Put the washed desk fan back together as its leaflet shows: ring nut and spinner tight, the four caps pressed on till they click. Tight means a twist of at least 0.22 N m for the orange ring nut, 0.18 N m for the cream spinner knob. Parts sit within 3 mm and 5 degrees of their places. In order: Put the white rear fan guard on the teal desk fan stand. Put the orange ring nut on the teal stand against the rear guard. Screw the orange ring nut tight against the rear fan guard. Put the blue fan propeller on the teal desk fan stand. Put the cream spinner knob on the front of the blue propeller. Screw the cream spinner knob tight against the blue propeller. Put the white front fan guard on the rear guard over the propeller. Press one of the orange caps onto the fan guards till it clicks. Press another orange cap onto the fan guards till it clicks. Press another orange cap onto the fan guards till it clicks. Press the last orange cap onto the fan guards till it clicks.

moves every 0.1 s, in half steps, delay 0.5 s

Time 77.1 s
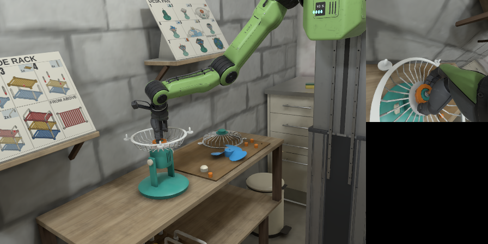C516 R466605550501600493503507600048t516515625i524578625m506579625r490540559e533545562

R503500497501508501500
R503500497500500500500t497516497i498490498r500501499
hold
Rt498508499i499495499m500496499
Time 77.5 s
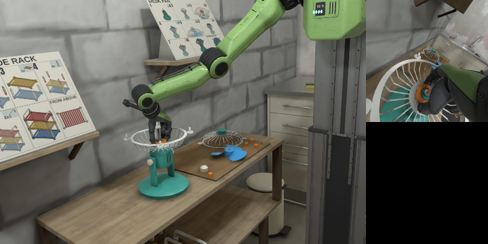C516 R466606549491599504561502579048t517515624i524578626m506579625r490541557e523536547

R503500497500502500500t501500500i501500500m500500501r500499501
R503498497500492500500t500499500i500502500m500501500
R501494499497470503500t500497500i500503500m500503500
R500494503490444496500t499496500i499503500m500503499
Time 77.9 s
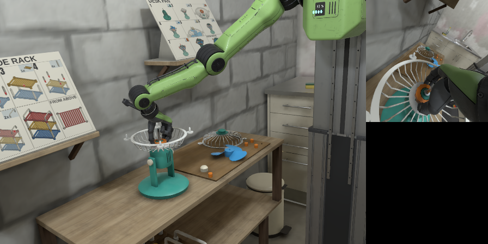C516 R466606549490599506566502575048t517516624i524579626m506579625r490543556e520532544

R496494507485420484500t499492500i500507500m500507500r500499502
R495498506486406479500t499493500i500507500r500499505
R496502502491402489500t499495500i500505500r500499505
R499502501494402500500t499498500i499501500m500501500r500499506
